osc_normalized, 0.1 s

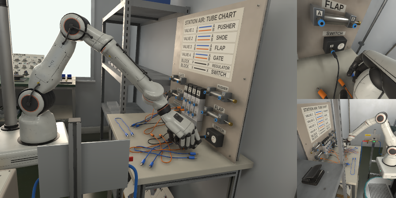R 652 -301 878, 24 13 -96, 49 -87 1, 26, tips 23 32 157, 24 97 156, 9 61 106, -14 57 93, -31 55 84. Base. Camera 74 -988 1311, 46 85 -24, 88 -46 8

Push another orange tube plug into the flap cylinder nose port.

[0.000, 0.000, 0.000, 0.000, 0.000, 0.000, 0.68, 0.000, 0.000, 0.000, 0.001, -0.008, 0.003, 0.000, 0.000, 0.000, 0.000, 0.000, 0.000, 0.000, 0.000, 0.000, 0.000, 0.000, 0.000]
